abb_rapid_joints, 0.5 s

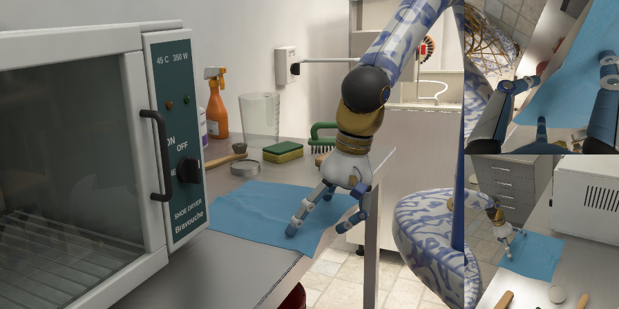R joints -87 11 21 120 -20 46 77, -9 388 -2, 14 14 -98, 70 69 20, 120, tips 0 -11 146, 83 49 139, -84 48 139. Torso joints 405. Camera -704 714 374, 93 -20 -30, -23 -97 -7
MoveAbsJ [-87.1,11.5,21.4,120.2,-20.5,45.6,77.4], vmax, fine, tool0;
g_MoveTo 120.1;
Set_thumb [0.0,-10.8,145.9];
Set_index [83.2,48.5,139.4];
Set_middle [-84.1,48.3,139.3];
Set_torso [404.8];

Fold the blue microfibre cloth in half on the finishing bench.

MoveAbsJ [-90.0,11.3,20.4,122.0,-27.2,44.1,84.8], vmax, fine, tool0;
g_MoveTo 120.7;
Set_thumb [0.0,-11.0,145.9];
Set_index [83.6,48.6,139.2];
Set_middle [-84.5,48.4,139.0];
